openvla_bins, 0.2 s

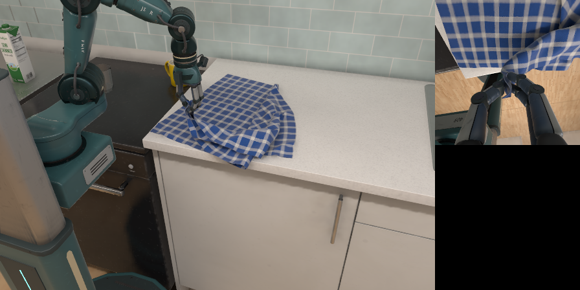R -75 -103 1046, 4 81 58, 86 26 -43, 0, tips 0 -4 123, 10 6 124, -10 3 123. Camera 699, -4 -81 -58

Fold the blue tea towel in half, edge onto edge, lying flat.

122 131 135 126 127 123 0 128 128 128 128 128 128 128 128 128
